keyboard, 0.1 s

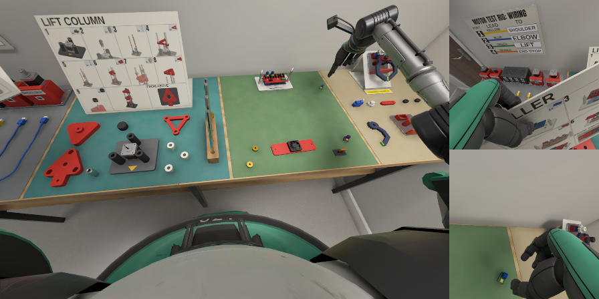R 445 373 585, 0 100 1, 55 -1 84, 19, tips 15 23 125, 15 71 125, 7 43 74, -10 40 66, -22 39 60. L -653 -8 171, 26 96 10, 67 -11 -73, 0, tips 15 -36 124, 20 -48 125, 4 -48 124, -13 -48 122, -28 -49 109. Base. Head -6 56. Camera 1315, 1 87 49, 100 -1 0

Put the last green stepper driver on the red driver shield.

R> f10 e1 x1
